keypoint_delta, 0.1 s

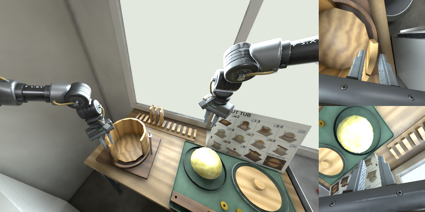R 235 367 344, 1 100 -1, -65 1 76, 25. L -268 499 315, 17 97 -19, -73 -1 -68, 26. Base. Camera 682, 0 62 79, 100 0 0

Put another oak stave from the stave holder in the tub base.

R500500500 L502481503497500497503500504 B500500500
